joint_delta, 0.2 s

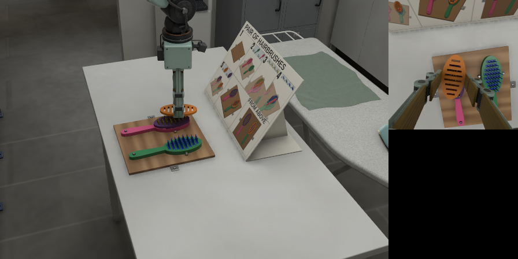R joints -7 48 83 1 49 23, 923 121 971, 0 2 -100, -28 -96 -2, 60. Torso joints 153. Base. Camera 577 -1039 1779, 26 76 -60, 95 -32 1

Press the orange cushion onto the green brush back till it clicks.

R530491521489495398490 B500500500
